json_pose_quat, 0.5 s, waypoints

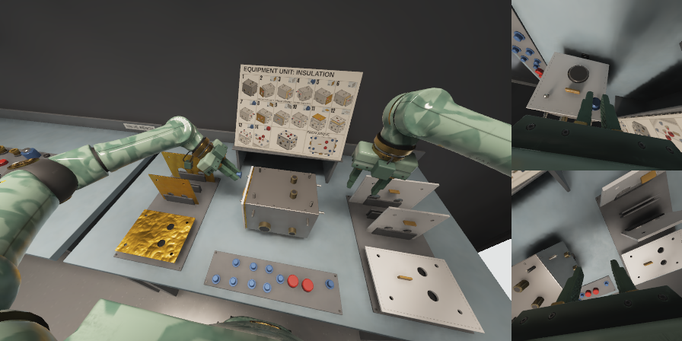R 465 -216 218, 1 0 -100, -22 -98 0, 50. L 508 153 150, 0 -70 -71, 100 0 0, 15. Base. Camera 129 14 574, 69 12 -71, 18 -98 0
{"right": {"position": [0.465, -0.216, 0.218], "rotation": [0.001, -0.994, 0.112, -0.005], "gripper": 0.050}, "left": {"position": [0.508, 0.153, 0.150], "rotation": [0.268, 0.656, 0.653, -0.267], "gripper": 0.015}, "base": [0.000, 0.000, 0.000]}

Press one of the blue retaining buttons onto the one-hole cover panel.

{"right": {"position": [0.440, -0.356, 0.190], "rotation": [-0.004, -1.000, 0.002, -0.001]}, "left": {"position": [0.510, 0.152, 0.148], "rotation": [0.269, 0.655, 0.654, -0.267], "gripper": 0.000}}
